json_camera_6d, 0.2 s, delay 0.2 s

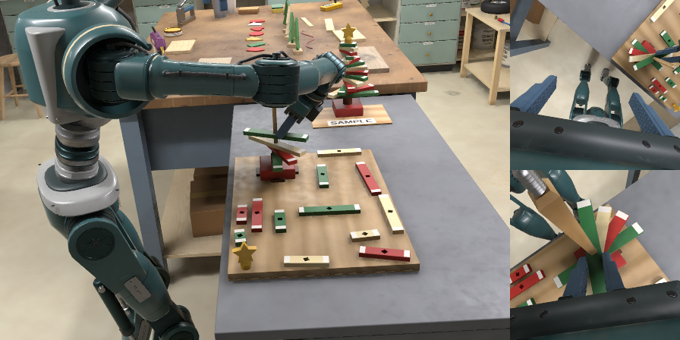R 71 -99 1396, -49 65 58, 38 -44 81, 23. L -107 -438 1443, 7 88 46, 44 39 -81, 110. Base. Camera 708, -7 -88 -47
{"right": {"position": [0.071, -0.099, 1.396], "rotation": [-0.786, -0.618, 0.029, 0.380, -0.444, 0.812], "gripper": 0.023}, "left": {"position": [-0.107, -0.438, 1.443], "rotation": [0.895, -0.258, 0.364, 0.441, 0.392, -0.807], "gripper": 0.110}, "base": [0.000, 0.000, 0.000]}

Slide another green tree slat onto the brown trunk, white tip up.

{"right": {"position": [0.072, -0.084, 1.405], "rotation": [-0.790, -0.612, 0.034, 0.379, -0.444, 0.812], "gripper": 0.037}, "left": {"position": [-0.107, -0.438, 1.443], "rotation": [0.895, -0.258, 0.363, 0.441, 0.392, -0.807], "gripper": 0.110}, "base": [0.000, 0.000, 0.000]}
